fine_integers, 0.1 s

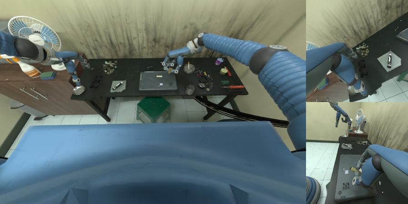R 752 -154 876, -34 24 -91, 40 91 8, 1, tips 29 55 176, 33 92 178, 11 71 102, -19 69 90. L 652 500 956, 0 0 -100, -100 0 0, 146, tips 26 11 198, 42 -161 200, 11 -161 200, -18 -64 106. Camera 91 1 1486, 51 -1 -86, -2 -100 0
75222,-15371,87606,-5386,-26842,-2340,100,2946,5486,17635,3263,9212,17847,1099,7140,10206,-1861,6857,9047,65183,50040,95562,22141,-22215,23,14574,2628,1064,19831,4224,-16108,20001,1089,-16092,19977,-1837,-6450,10599

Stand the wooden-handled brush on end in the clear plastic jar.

74371,-16437,88451,-6418,-25671,-3267,0,3018,5895,17484,3359,8874,17714,1097,7185,10271,-1857,6832,9118,65183,50048,95553,22145,-22215,16,14564,2641,1035,19836,4220,-16104,20003,1087,-16113,19976,-1834,-6450,10612
